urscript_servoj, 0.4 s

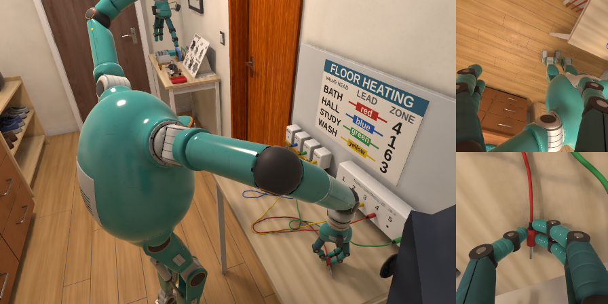R joints 67 109 -99 100 105 -49 40, 276 -588 30, 0 0 -100, 75 -67 0, 6, tips 0 -13 145, 12 8 146, -12 11 146. L joints 164 85 -114 95 -45 115 -48, 299 310 518, 0 0 -100, 0 -100 0, 126, tips 0 75 145, 12 -74 147, -12 -74 147. Torso joints 486. Base. Camera -294 -835 786, 51 66 -55, 78 -63 -3
servoj([1.1606, 1.9085, -1.7331, 1.7457, 1.8405, -0.8601, 0.6926]) # right
rq_move(243) # right
set_thumb([0.000, -0.013, 0.145]) # right
set_index([0.012, 0.008, 0.146]) # right
set_middle([-0.012, 0.011, 0.146]) # right
servoj([2.8671, 1.4886, -1.9956, 1.6615, -0.7832, 2.0129, -0.8431]) # left
rq_move(0) # left
set_thumb([0.000, 0.075, 0.145]) # left
set_index([0.012, -0.074, 0.147]) # left
set_middle([-0.012, -0.074, 0.147]) # left
set_torso([0.486])
set_base([0.000, 0.000, 0.0000])

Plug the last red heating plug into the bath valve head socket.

servoj([1.1748, 1.9255, -1.7152, 1.7645, 1.8345, -0.8908, 0.6712]) # right
rq_move(254) # right
set_thumb([0.000, 0.005, 0.137]) # right
set_index([0.012, -0.005, 0.140]) # right
set_middle([-0.012, -0.004, 0.140]) # right
servoj([2.8660, 1.4890, -1.9962, 1.6617, -0.7836, 2.0126, -0.8439]) # left
set_base([0.000, 0.000, -0.0001])
